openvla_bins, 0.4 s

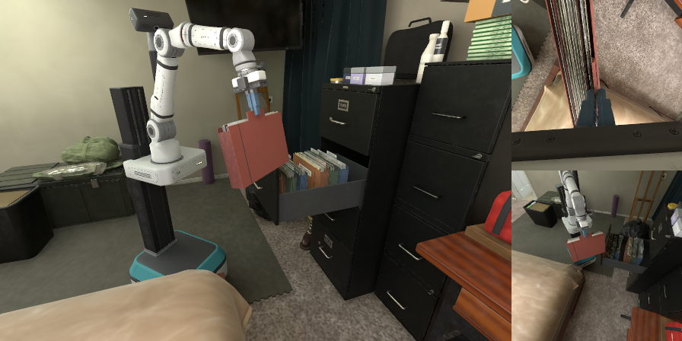R -1 -201 817, 21 95 25, 78 -2 -62, 3. Camera 655, -3 -92 -38

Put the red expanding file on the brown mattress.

87 167 72 125 163 137 0
